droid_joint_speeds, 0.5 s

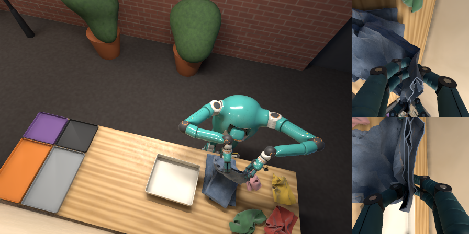R joints 97 62 -56 122 -107 81 -101, 488 -76 1160, 62 26 -74, 77 -1 64, 1, tips 0 -12 145, 12 7 147, -12 7 147. L joints 121 69 -90 122 -101 51 82, 489 61 1153, 60 -38 -71, 76 0 64, 0, tips 0 12 146, 12 -6 147, -12 -4 147. Torso joints 481. Base. Camera 893 -417 2483, -48 -6 -87, -22 97 5

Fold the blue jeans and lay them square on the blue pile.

[0.18, 0.12, 0.16, 0.18, 0.18, 0.17, 0.11, 1.00, 0.000, 0.000, 0.000, 0.000, 0.000, 0.000, 0.000, 0.000, 0.000, 0.21, 0.09, 0.16, 0.17, 0.12, 0.19, 0.10, 1.00, 0.000, 0.000, 0.000, 0.000, 0.000, 0.000, 0.000, 0.000, 0.000, 0.008, 0.000, 0.000, 0.000]
